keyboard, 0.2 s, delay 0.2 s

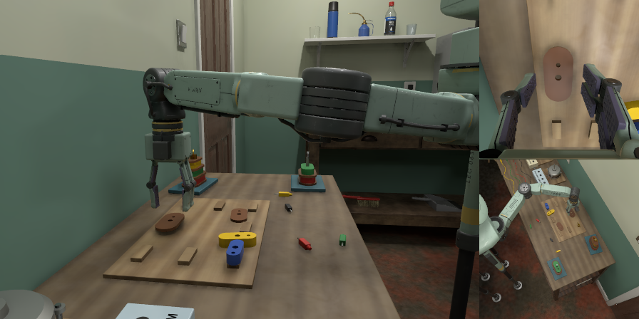R -152 234 717, 0 100 0, 99 0 -16, 62. Base. Camera 1098, 0 20 98, 100 1 0

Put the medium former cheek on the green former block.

> f8 s1
